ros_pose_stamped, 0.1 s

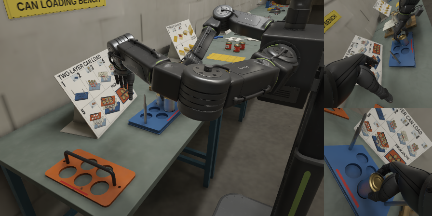R 503 25 83, 0 0 -100, 94 35 0, 47, tips 13 10 105, 21 70 105, 5 69 105, -8 36 47, -18 35 43. L 502 325 241, 0 0 -100, -67 74 0, 81, tips 13 10 103, 18 -89 104, 3 -90 105, -11 -90 102, -24 -88 86. Base. Camera 28 911 587, 44 -76 -49, -87 -50 -1
right_pose: {position: {x: 0.5031, y: 0.0253, z: 0.0828}, orientation: {x: 0.572, y: 0.821, z: 0.001, w: 0.002}}
right_gripper: {position: 0.0469}
right_thumb: {thumb_x: 0.0126, thumb_y: 0.0100, thumb_z: 0.1045}
right_index: {index_x: 0.0209, index_y: 0.0698, index_z: 0.1053}
right_middle: {middle_x: 0.0054, middle_y: 0.0692, middle_z: 0.1052}
right_ring: {ring_x: -0.0082, ring_y: 0.0356, ring_z: 0.0475}
right_little: {little_x: -0.0184, little_y: 0.0352, little_z: 0.0428}
left_pose: {position: {x: 0.5017, y: 0.3253, z: 0.2415}, orientation: {x: 0.358, y: -0.934, z: 0.000, w: 0.000}}
left_gripper: {position: 0.0806}
left_thumb: {thumb_x: 0.0126, thumb_y: 0.0103, thumb_z: 0.1033}
left_index: {index_x: 0.0177, index_y: -0.0890, index_z: 0.1043}
left_middle: {middle_x: 0.0033, middle_y: -0.0895, middle_z: 0.1053}
left_ring: {ring_x: -0.0105, ring_y: -0.0901, ring_z: 0.1021}
left_little: {little_x: -0.0237, little_y: -0.0879, little_z: 0.0858}
base: {forward: 0.0000, left: 0.0000, turn_left: 0.000}

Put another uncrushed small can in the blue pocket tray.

right_pose: {position: {x: 0.5019, y: 0.0262, z: 0.0706}, orientation: {x: 0.572, y: 0.820, z: 0.001, w: 0.002}}
right_gripper: {position: 0.0320}
right_thumb: {thumb_x: 0.0155, thumb_y: 0.0435, thumb_z: 0.0954}
right_index: {index_x: 0.0180, index_y: 0.0519, index_z: 0.1024}
right_middle: {middle_x: 0.0050, middle_y: 0.0525, middle_z: 0.1012}
right_ring: {ring_x: -0.0083, ring_y: 0.0348, ring_z: 0.0480}
right_little: {little_x: -0.0181, little_y: 0.0353, little_z: 0.0428}
left_pose: {position: {x: 0.5019, y: 0.3253, z: 0.2414}, orientation: {x: 0.358, y: -0.934, z: 0.000, w: 0.000}}
base: {forward: -0.0001, left: 0.0001, turn_left: 0.000}
